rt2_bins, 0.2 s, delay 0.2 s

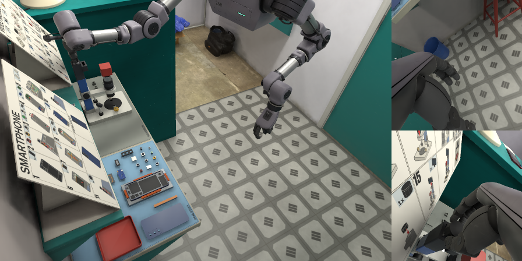R 626 -376 1180, 0 1 -100, -33 -94 -1, 24, tips 15 26 124, 22 64 126, 5 65 125, -12 43 55, -28 40 51. L 81 303 899, -33 10 -94, -94 7 34, 79, tips 15 0 124, 25 -93 125, 5 -94 126, -11 -40 66, -27 -38 59. Base. Camera 984 699 1857, -50 -47 -73, -72 69 5

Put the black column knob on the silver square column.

0 128 128 128 128 128 207 161 128 126 128 129 134 127 128 132 128 128 127 131 128 127 130 128 128 128 128 128 128 46 128 128 128 128 128 128 128 128 128 128 128 128 128 128 128 128 128 128
